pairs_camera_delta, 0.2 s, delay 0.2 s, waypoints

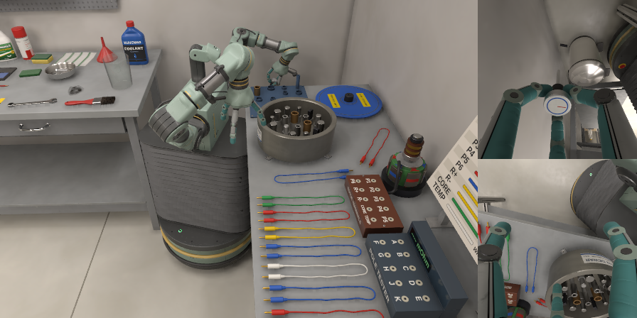R 4 -110 1214, 2 78 63, 27 -61 75, 142, tips 0 -82 147, 71 41 147, -71 41 147. L 199 -450 2136, -34 59 73, 21 81 -55, 17, tips 0 18 144, 15 -8 144, -13 -7 143. Base. Camera 1707, -2 -78 -63

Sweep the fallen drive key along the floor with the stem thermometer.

R: position x=+0 y=+0 z=+0 rotation rx=+0.0 ry=+0.0 rz=+0.0 index index_x=+0 index_y=+0 index_z=+0 | L: position x=-1 y=+15 z=+12 rotation rx=+0.0 ry=+0.1 rz=-0.1 grip=-16 thumb thumb_x=+0 thumb_y=-6 thumb_z=-3 index index_x=-7 index_y=+5 index_z=-4 middle middle_x=+6 middle_y=+4 middle_z=-3 | base forward=+0 left=+0 turn_left=+0.0
